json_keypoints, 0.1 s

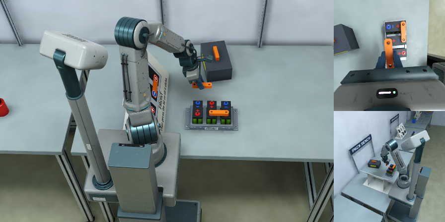R 392 -203 206, 1 -34 -94, -100 -3 1, 20. Base. Camera -894 -258 1660, 61 10 -79, 10 -99 -5
{"arm": {"points": [390.8, -162.6, 319.4, 411.3, -202.4, 206.3, 371.7, -203.7, 206.5]}, "base": [0.0, 0.0, 0.000]}

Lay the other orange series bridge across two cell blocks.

{"arm": {"points": [390.8, -173.9, 271.3, 402.0, -213.9, 158.3, 382.0, -214.7, 158.4]}, "base": [-0.1, 0.0, 0.000]}
